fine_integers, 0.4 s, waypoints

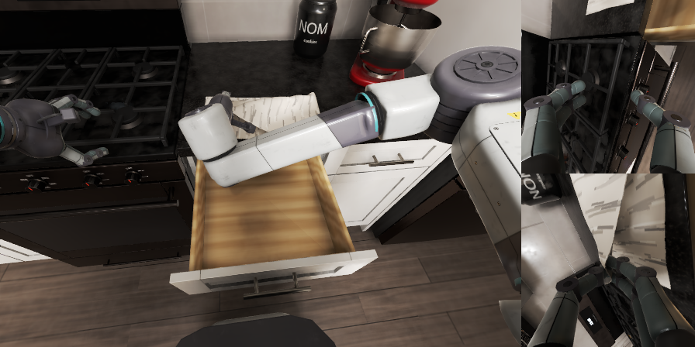R 662 21 991, 87 -7 -48, -44 32 -84, 0, tips 0 -3 144, 12 2 146, -12 0 147. L 561 292 1026, 68 -19 -71, -73 -16 -66, 65, tips 0 42 146, 12 -40 147, -12 -40 147. Camera 181 -8 1352, 59 -9 -81, -12 -99 2
66207,2133,99124,-12280,18043,-8151,0,0,-278,14400,1152,166,14620,-1151,38,14652,56108,29162,102593,-19306,17652,-9657,6462,0,4153,14572,1151,-4004,14670,-1151,-4034,14658

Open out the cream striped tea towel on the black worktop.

65334,5366,96560,-14235,17146,-9058,0,0,2447,12581,1151,-2142,13244,-1151,-2372,13111,56109,29074,102577,-19300,17662,-9649,6584,0,4123,14570,1151,-4093,14672,-1151,-4131,14658
